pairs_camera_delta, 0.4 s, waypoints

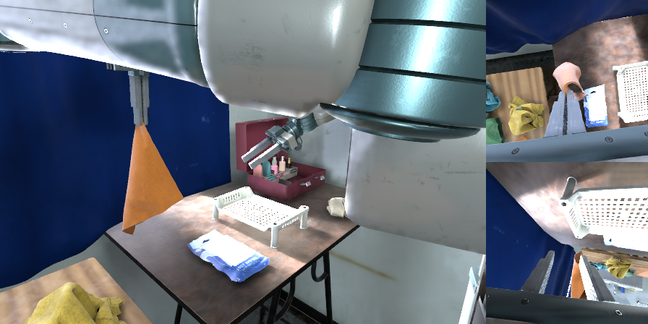R 23 -2 1029, -80 58 -14, 41 38 -83, 50. L -255 -105 729, -7 94 33, 70 -19 69, 3. Base. Camera 461, 1 -96 -27

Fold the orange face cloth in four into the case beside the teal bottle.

R: position x=-6 y=+40 z=-23 rotation rx=-6.5 ry=+2.7 rz=+5.6 grip=-1 | L: position x=+0 y=-1 z=+0 rotation rx=+0.0 ry=+0.1 rz=+0.1 grip=-3 | base forward=+0 left=+0 turn_left=+0.0
